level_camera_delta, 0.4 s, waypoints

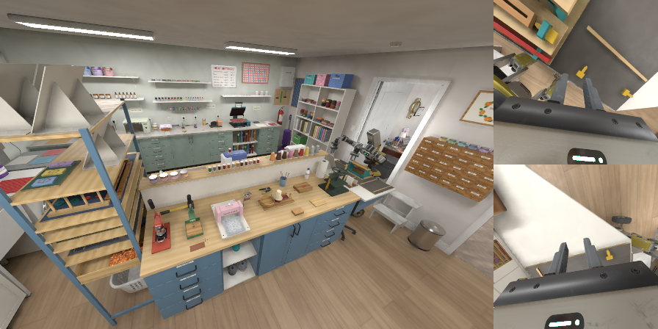R 1442 1082 2418, -4 100 4, 94 3 33, 30. L 1661 1099 2205, -12 98 -13, -73 0 68, 30. Base. Camera 1199, 2 49 87, 100 -5 0

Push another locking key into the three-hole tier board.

L504519519500545500500 B500500500
